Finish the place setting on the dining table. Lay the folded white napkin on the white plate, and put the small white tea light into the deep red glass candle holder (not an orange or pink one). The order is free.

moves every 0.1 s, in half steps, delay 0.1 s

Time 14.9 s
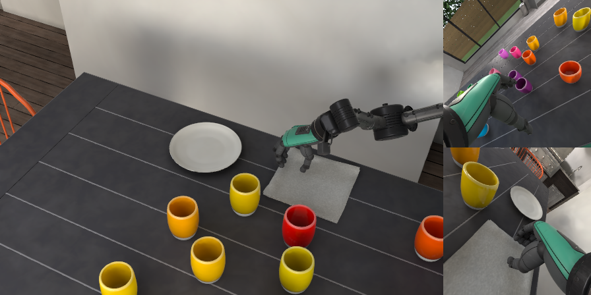C544 R548762507500600500408500539040t515519624i521574626m504574625r488575622l472577609e620762549 L672713441500600500545500589096t515512623i521394624m504394625r487393622l472396602e746693414

hold
R500504500 L500502500
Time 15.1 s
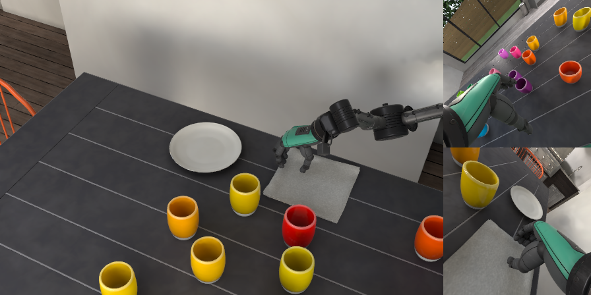C544 R548763507500600500408500539040t515519624i521574626m504574625r488575622l472577609e620762549 L672713441500600500545500589096t515512623i521394624m504394625r487393622l472396602e746693414

R499508502
R499510502500502500500
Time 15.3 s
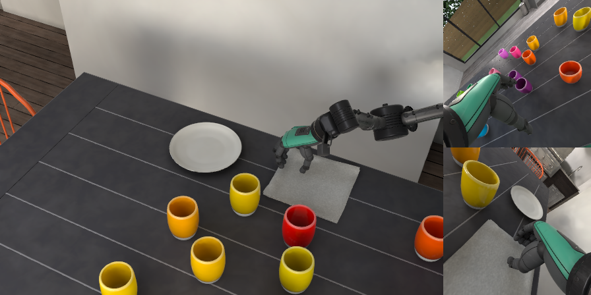C544 R548763507500600500408500539040t515519624i521574626m504574625r488575622l472577609e620762549 L672713441500600500545500589096t515512623i521394624m504394625r487393622l472396602e746693413

R499510502
R501510503
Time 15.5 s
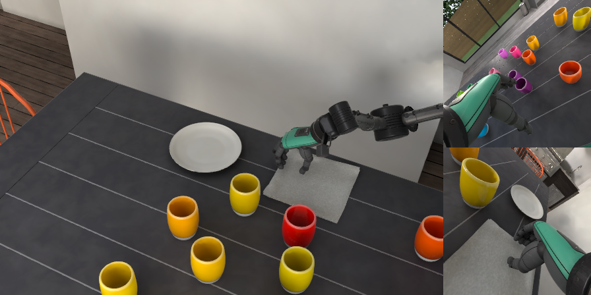C544 R548764507500600500408500539040t515519624i521574626m504574625r488575622l472577609e621763549 L672713441500600500545500589096t515512623i521394624m504394625r487393622l472396602e746693413

R501510503
R499510502
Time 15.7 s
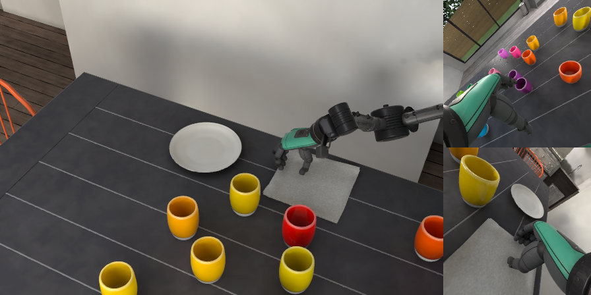C544 R548765508500600500408500539040t515519624i521574626m504574625r488575622l472577609e621763549 L672713441500600500545500589096t515512623i521394624m504394625r487393622l472396602e746693413

R499510502
R500510500
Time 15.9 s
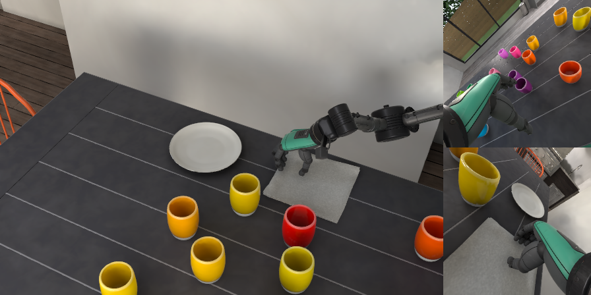C544 R548766508500600500408500539040t515519624i521574626m504574625r488575622l472577609e622764549 L672713441500600500545500589096t515512623i521394624m504394625r487393622l472396602e746693413

R500508500
R500508500
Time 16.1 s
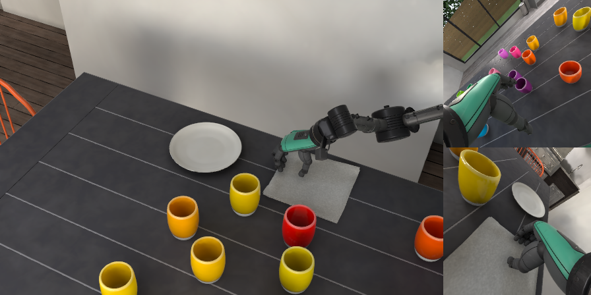C544 R548767508500600500408500539040t515519624i521574626m504574625r488575622l472577609e622764549 L672713441500600500545500589096t515512623i521394624m504394625r487393622l472396602e746693413

R502510501
R502510501
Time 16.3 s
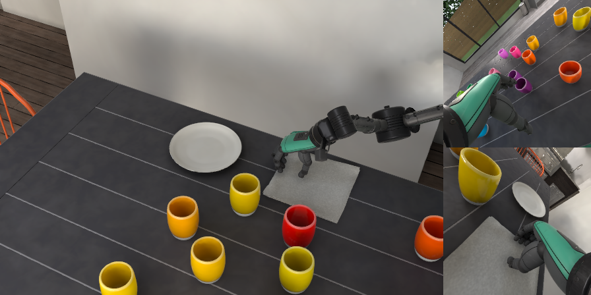C544 R548768508500600500408500539040t515519624i521574626m504574625r488575622l472577609e622764549 L672713441500600500545500589096t515512623i521394624m504394625r487393622l472396602e746693413

R500500500
hold
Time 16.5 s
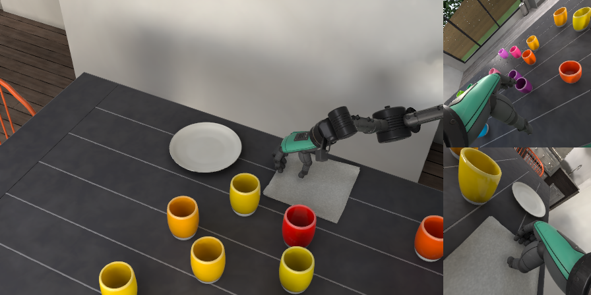C544 R548768508499600500408499539040t515519624i521574626m504574625r488575622l472577609e623765550 L672713441500600500545500589096t515512623i521394624m504394625r487393622l472396602e746693413

R500500500t499500500m501501500
hold
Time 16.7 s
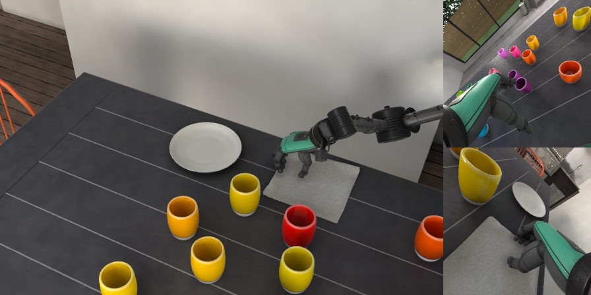C544 R548768508500600500408500539040t515519624i521574626m504574625r488575622l472577609e622765549 L672713441500600500545500589096t515512623i521394624m504394625r487393622l472396602e746693413

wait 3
Rt500505500i500494500m499495500r500495500l500494500
R500504500
R500506500i500494500m500495500r500495500l500494500
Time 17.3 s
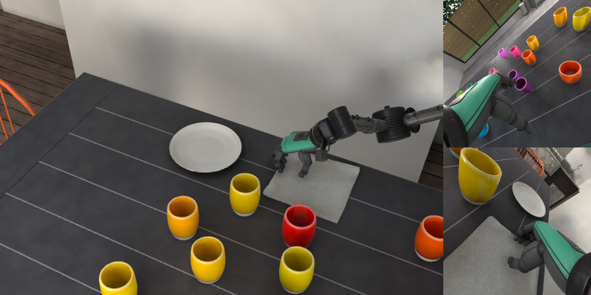C544 R548768508500600500408500539039t515520624i521573626m504574625r488574622l472576609e622765549 L672713441500600500545500589096t515512623i521394624m504394625r487393622l472396602e746693413

R502508501t500504500i500494500m500495500r500495500l500495500
Ri500494500m500495500r500495500l500495500
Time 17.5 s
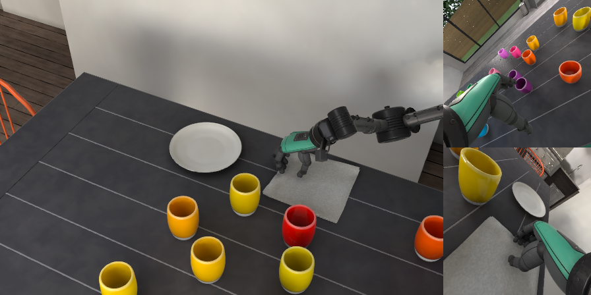C544 R548768508500600500408500539032t515523624i521569626m504570625r488571622l472571609e623765549 L672713441500600500545500589096t515512623i521394624m504394625r487393622l472396602e746693413

R500510500t500504500i500494500m500495500r500494500l500495500
Rt500504500i500494500m500495500r500494500l500495500
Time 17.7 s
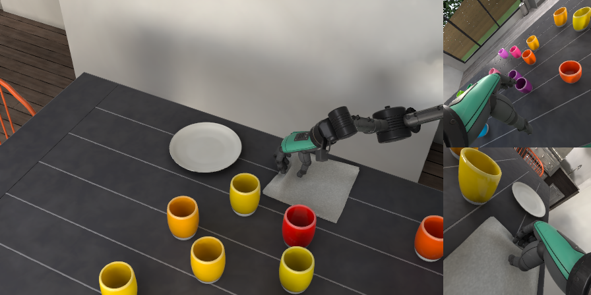C544 R548768508499600500408499539027t515524624i521566626m504567625r488567622l472568609e623765550 L672713441500600500545500589096t515512623i521394624m504394625r487393622l472396602e746693413

R500508500t500505500i500494500m500495500r500494500l500495500
Rt500505500i500494500m500495500r500494500l500495500
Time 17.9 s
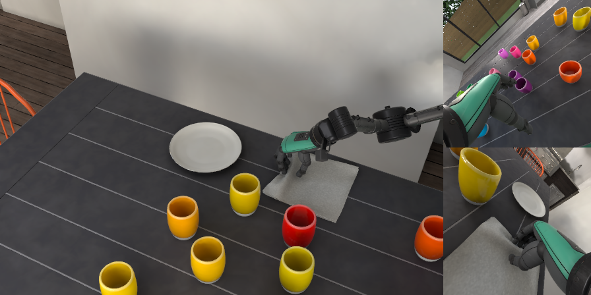C544 R548768508499600500408499539022t515526624i521562626m504564625r488564622l472565609e623765550 L672713441500600500545500589096t515512623i521394624m504394625r487393622l472396602e746693413

Rt500505500i500493500m500495500r500494500l500495500
Rt500505500i500493500m500495500r500494500l500495500
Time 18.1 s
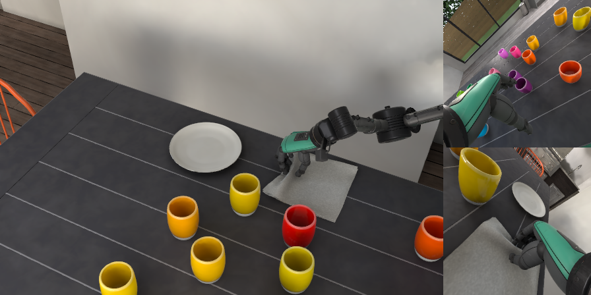C544 R548768508499600500408499539016t515528624i521559626m504560625r488560622l472561609e623765549 L672713441500600500545500589096t515512623i521394624m504394625r487393622l472396602e746693413

Rt500506500i500493499m500495500r500494500l500495500
Rt500506500i500493499m500495500r500494500l501495500
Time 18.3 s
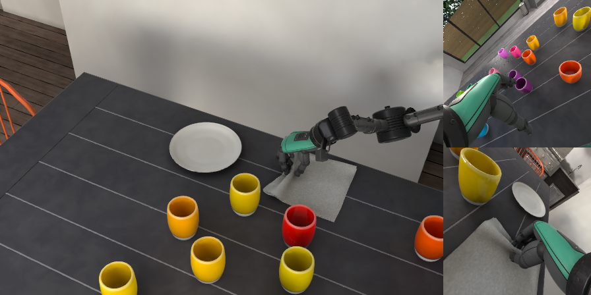C544 R548768508499600500408499539010t515531625i521555626m504557625r488556622l472558609e623765549 L672713441500600500545500589096t515512623i521394624m504394625r487393622l472396602e746693413

Rt500507499i500494498m500495500r500494500l501495500
Rt501502499m500495500r500494499l500495500
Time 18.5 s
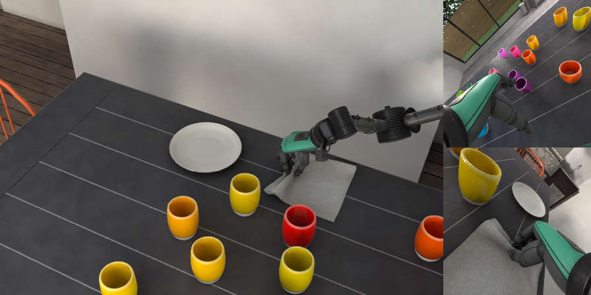C544 R548768508499600500408500539006t514532625i521552626m504554625r487553622l472555609e623765549 L672713441500600500545500589096t515512623i521394624m504394625r487393622l472396602e746693413

Ri500496499m500495500l500495500
Rt501504500i500499500m500499500
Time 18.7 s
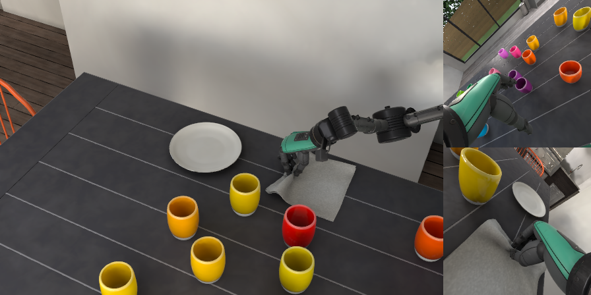C544 R548768508500600500408500539002t514533625i521550625m504552625r487549622l472552609e623765549 L672713441500600500545500589096t515512623i521394624m504394625r487393622l472396602e746693413

Rt502519494i499493497m500497498
Rt504536484i498484492m501493495
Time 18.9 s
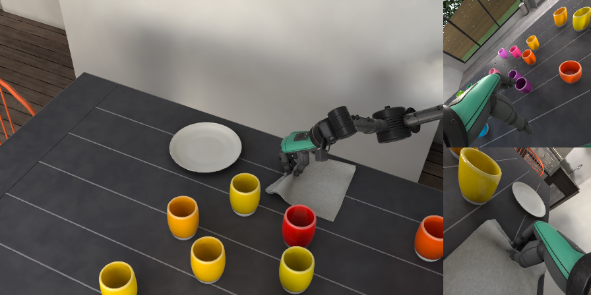C544 R548768508500600500408500539002t515532625i521549625m504549625r487547621l472549609e623765549 L672713441500600500545500589096t515512623i521394624m504394625r487393622l472396602e746693413

Rt507547473i497475487m501488493
hold
